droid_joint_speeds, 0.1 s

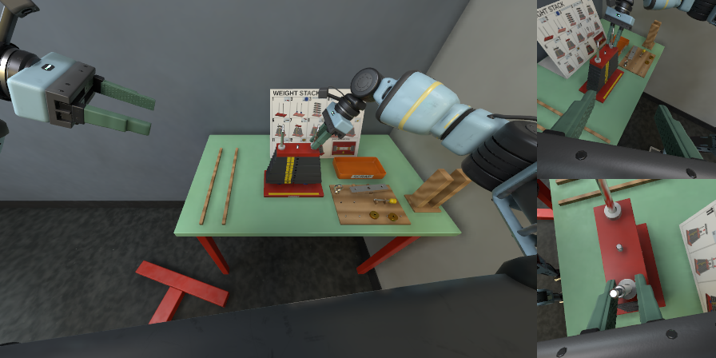R joints 108 37 -84 63 111 -76 119, 639 -223 218, 6 50 -86, 99 -12 0, 22. L joints 83 42 -21 108 -76 88 -20, 482 166 432, 17 -82 -54, -98 -20 -1, 74. Torso joints 439. Base. Head -7 49. Camera 173 -10 588, 66 -8 -75, -12 -99 0

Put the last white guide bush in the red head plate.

[-0.05, 0.01, 0.00, -0.01, -0.01, 0.03, -0.04, 1.00, 0.00, 0.00, 0.00, 0.00, 0.00, 0.00, 0.00, 0.33, 0.000, 0.000, 0.000, 0.00, 0.00, 0.00]
